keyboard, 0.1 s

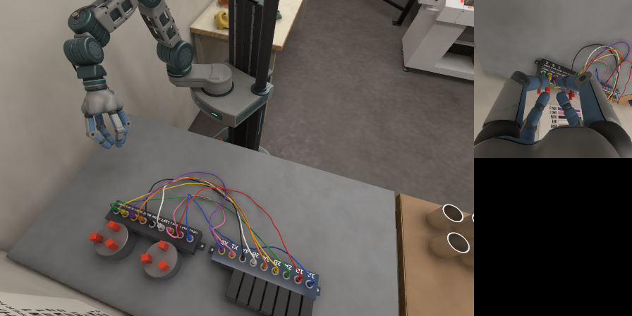R -381 591 459, 12 84 -53, 81 -39 -44, 27, tips 0 -23 157, 22 0 157, 0 23 157, -22 0 158. Base. Camera 806, 2 83 56, 100 -2 0

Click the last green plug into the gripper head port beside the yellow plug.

> d3 r10 w9 z29 thumb 0 -7 0 index 7 0 0 middle 0 7 0 ring -7 0 0
